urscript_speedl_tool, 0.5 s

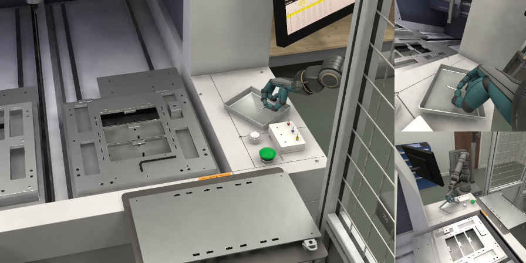R 185 953 1318, -48 86 -17, -46 -9 88, 0, tips 15 29 90, 16 44 92, 5 36 58. Camera 979, 0 62 79, 100 0 0

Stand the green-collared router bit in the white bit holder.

speedl(in_tool([0.042, -0.083, -0.019, 0.11, -0.62, -0.17]), a=5)
rq_move(255)
set_thumb([0.000, 0.000, 0.000])
set_index([0.000, 0.000, 0.000])
set_middle([0.000, 0.000, 0.000])
